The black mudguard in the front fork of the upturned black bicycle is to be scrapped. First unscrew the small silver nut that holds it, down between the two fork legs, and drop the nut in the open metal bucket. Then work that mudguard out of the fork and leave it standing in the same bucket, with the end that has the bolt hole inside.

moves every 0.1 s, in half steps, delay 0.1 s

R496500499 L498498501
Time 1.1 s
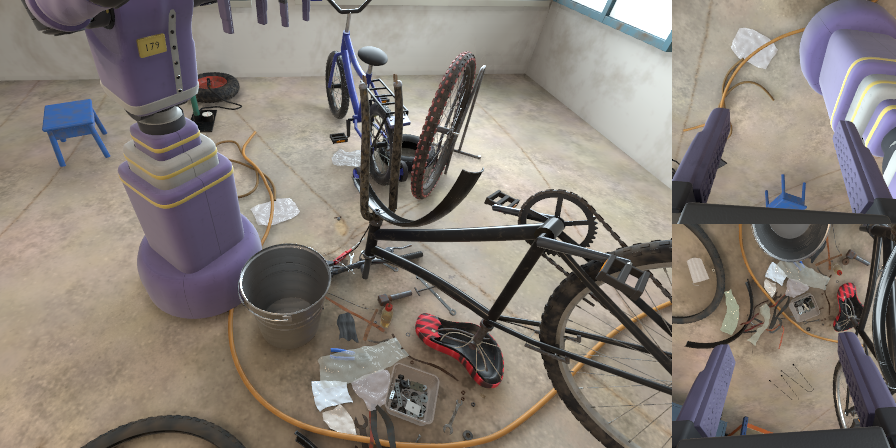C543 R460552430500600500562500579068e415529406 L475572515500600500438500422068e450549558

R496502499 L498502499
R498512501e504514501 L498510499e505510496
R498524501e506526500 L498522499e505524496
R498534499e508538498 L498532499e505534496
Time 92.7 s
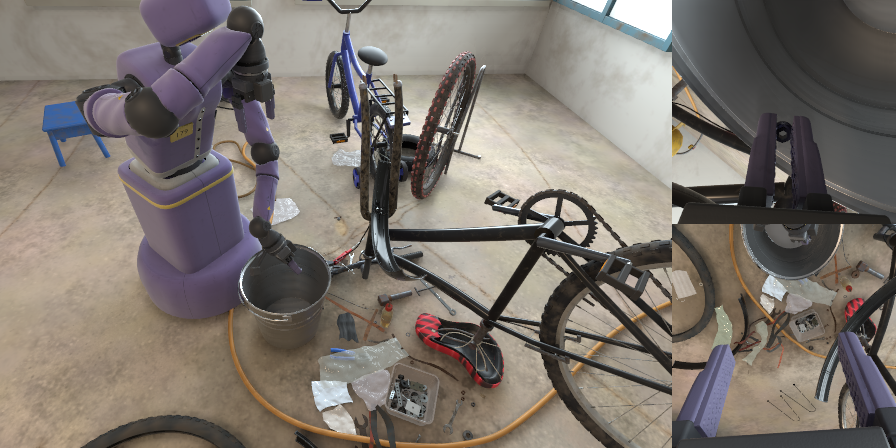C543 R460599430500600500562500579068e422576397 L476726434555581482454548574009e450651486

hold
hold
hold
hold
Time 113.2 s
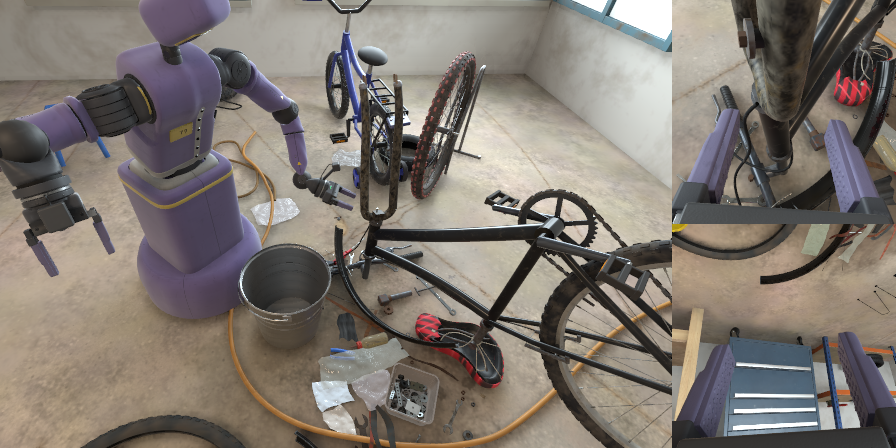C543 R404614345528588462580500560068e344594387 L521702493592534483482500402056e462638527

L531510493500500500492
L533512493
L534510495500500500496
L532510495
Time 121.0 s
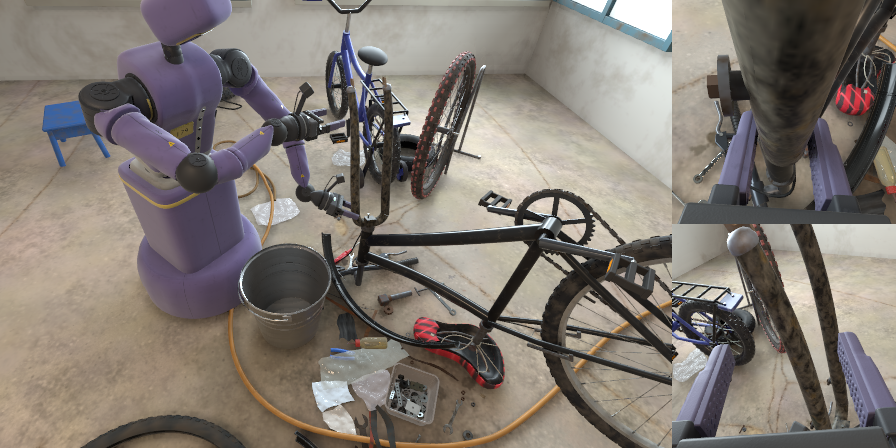C543 R501619481577508563563500422068e430614407 L524705483593534489488499401031e462643516

R496498499
hold
hold
L494496487
L491494484
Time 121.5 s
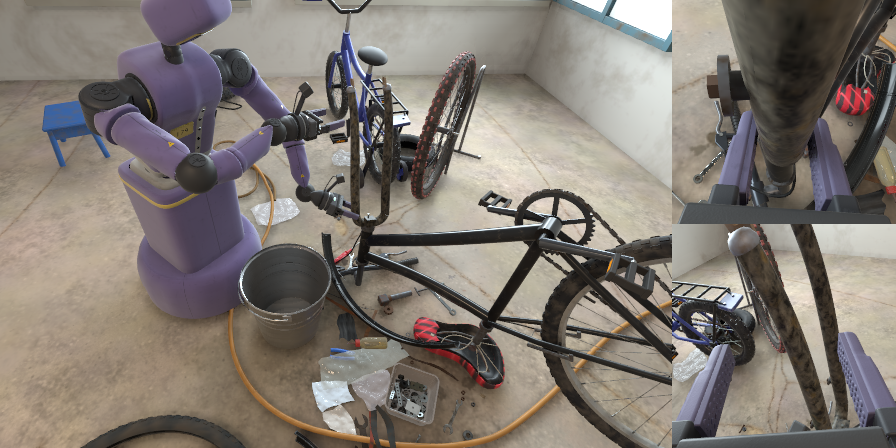C543 R501619481577508563563500422068e430614407 L524705482593534489488500401031e462643516

L489494482
L489492482
L494494487
L498496492501502498518
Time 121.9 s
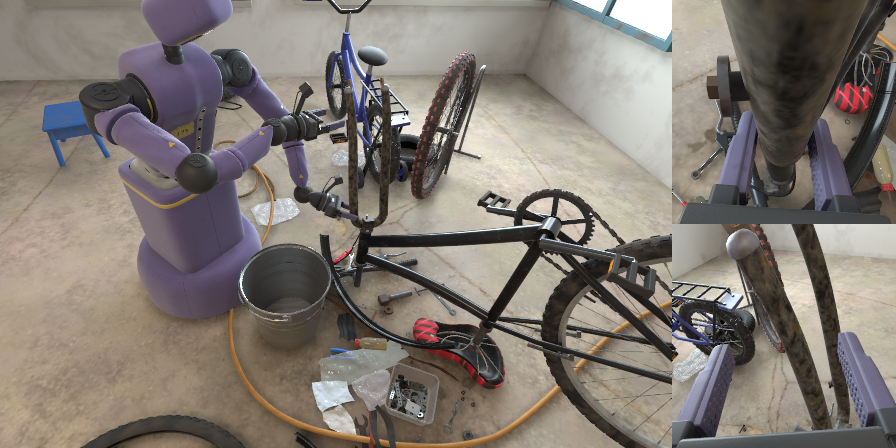C543 R501619481577508563563500422068e430614407 L523705481593535489488499401031e462644516

hold
hold
R498498501
L494498502
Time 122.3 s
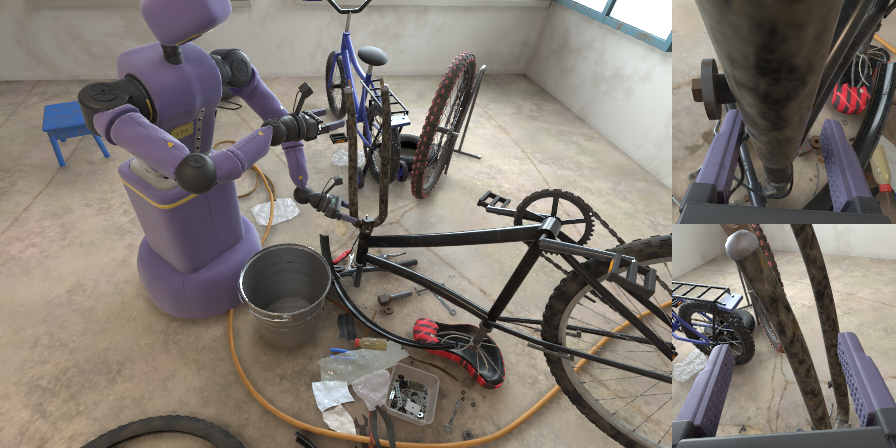C543 R501619481578508563563500422068e430614407 L523705480593534488487500401049e462644515

L476490504
L457482508
L453482511504504501500
L459490511511508501500
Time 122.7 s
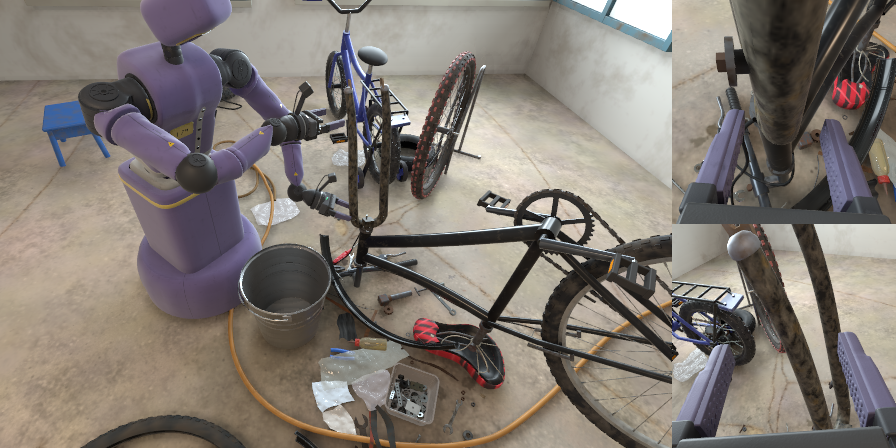C543 R501619481577508563563500422068e430614407 L517703481593535488487500401049e461643519

L469498515517514502500
L476504517522518504503e509486518
L482508519526520505500
L487510522528520505494
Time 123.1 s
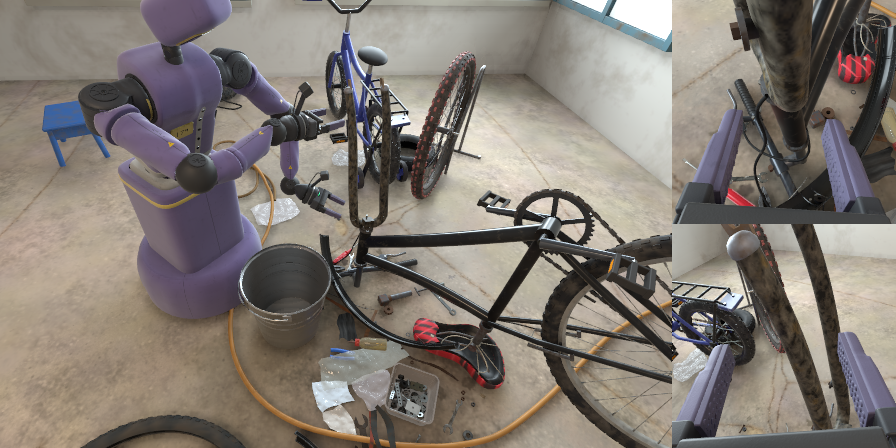C543 R501619481577508563563500422068e430614407 L510703484590539483476514404052e461640525

L487512522528522505500
L485512523528522505500
L485512523528522505504
L486512525528522505500
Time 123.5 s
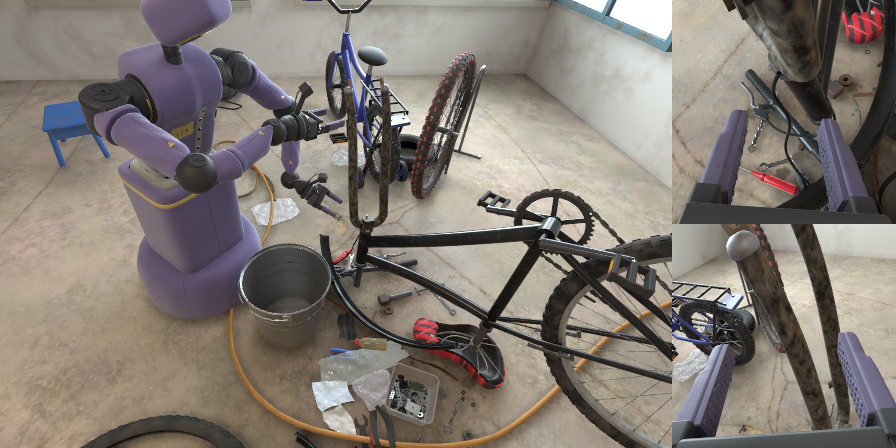C543 R501619481577508563563500422068e430614407 L508706489585547478460532414046e462637529

L487512522528522505500
L487512522531522506500
L486512525531522506500
L485512523528522505496
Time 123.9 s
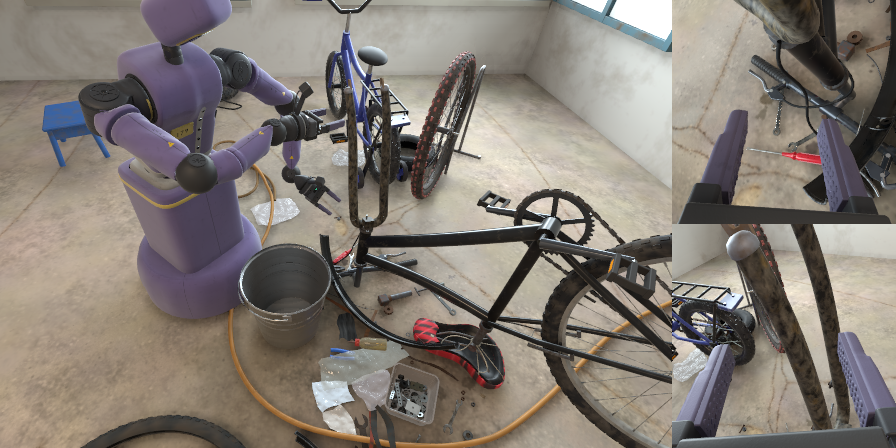C543 R501619481577508563563500422068e430614407 L505710494579556475445548432046e463634531

L486512525528522505500
L486514525528522505500
L486512525528522505500
L486512525529522507500
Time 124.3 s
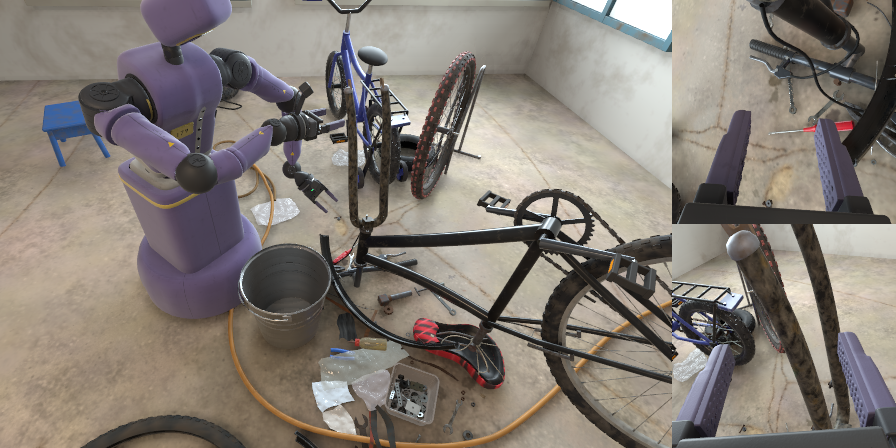C543 R501619481577508563563500422068e430614407 L502713500572564475433558454042e464631533

L487514522529522507500
L487514522528522505497
L487516520528522505500
L489518520530522504495
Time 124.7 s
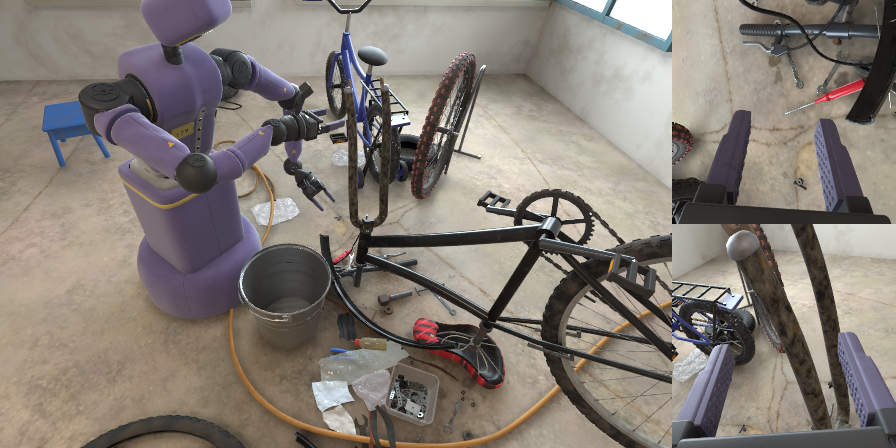C543 R501619481577508563563500422068e430614407 L499717505565573479424562483039e465629534

L489522520531522506500
L489522520529522507500
L489520520528522505500
L490520517528522505497
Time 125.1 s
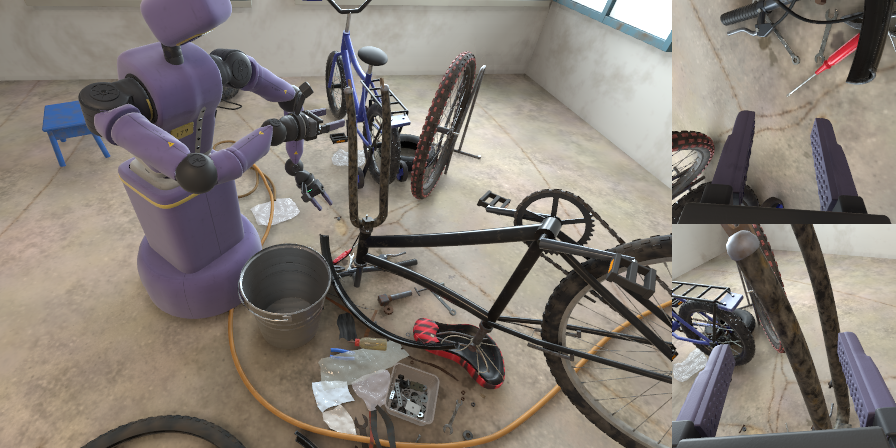C543 R501619481577508563563500422068e430614407 L497722510558580486420560510037e466630532

L490522517528522505507e509510479
L489522520530522504500
L491520519530522504500
L491520519529520507496
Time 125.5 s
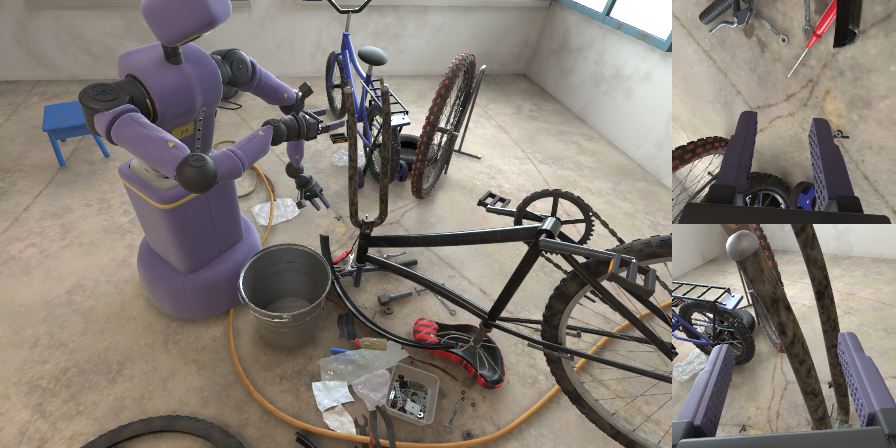C543 R501619481577508563563500422068e430614407 L495728514553584494422551537034e467633529

L491520519529520507500
L490518517528520505500
L492508510517514502500
L497500505
